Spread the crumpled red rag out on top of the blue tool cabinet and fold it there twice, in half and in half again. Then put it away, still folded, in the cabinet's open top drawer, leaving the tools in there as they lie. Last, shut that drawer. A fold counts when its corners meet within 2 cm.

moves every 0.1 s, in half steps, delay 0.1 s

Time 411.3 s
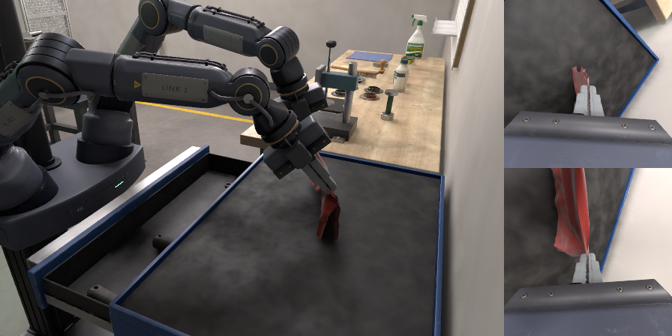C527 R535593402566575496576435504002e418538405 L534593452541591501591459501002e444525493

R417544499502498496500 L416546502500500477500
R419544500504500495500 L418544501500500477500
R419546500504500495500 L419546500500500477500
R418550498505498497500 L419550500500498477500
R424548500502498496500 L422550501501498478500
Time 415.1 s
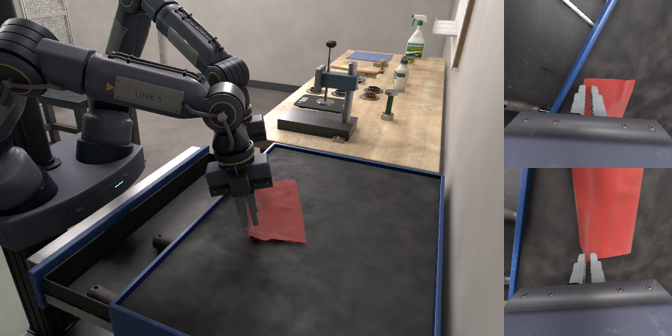C527 R500611400516599500599484502008e414536400 L499611452517599501599483502009e436517497

R498520501499500522496 L499520503499500522495
R497520502 L498522501
R496520500 L496520500
R496522500 L497520499
R498514501500500500497 L498514501
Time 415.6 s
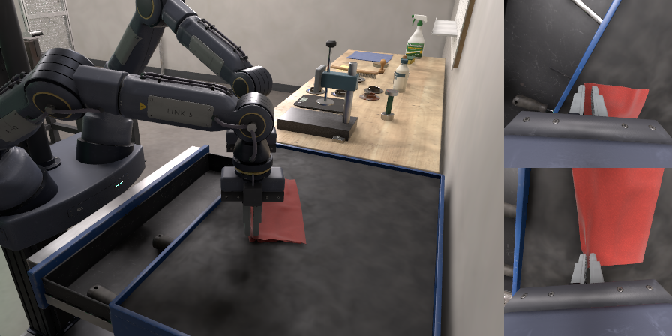C527 R500616400500600500600500502005e423546404 L499617452500600500600500502004e444523496

R498504501
R498502501500500500505
hold
hold
hold
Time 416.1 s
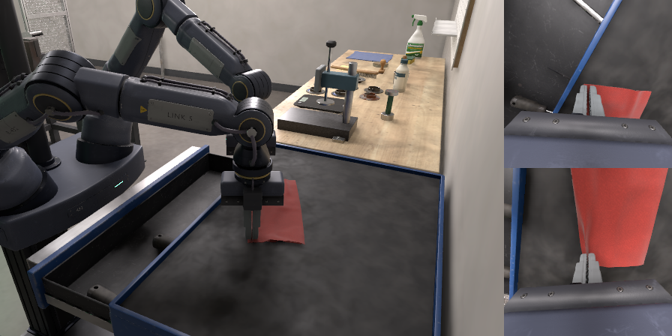C527 R500618400500600500600500502002e423546404 L499618452500600500600500502004e444523496

hold
hold
R498486501 L499488503
R499470498500502500505 L498472504502502499505e490492499
R497452495502512492500 L498454508502512492500e476478507
R493442488503522485514 L494442513503522485517
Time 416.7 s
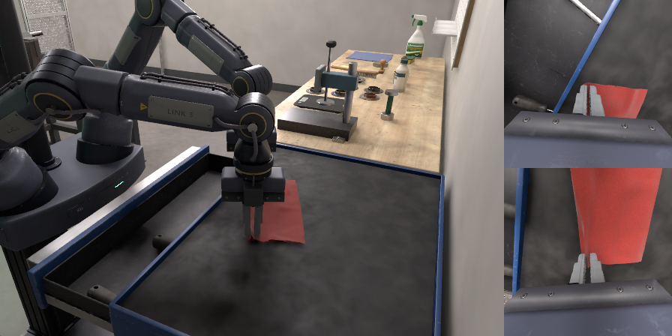C527 R501615400500600500600500500007e423546404 L500615453501600500600499500004e443523496

R493438479502528480500 L492440523503528482500
R494444473504530479513 L492444530504530479513
R493450465504530479500 L493450536504530479500
R490456459505528481508 L491456540505528481508
R491464461504524484500 L491466540504524484500
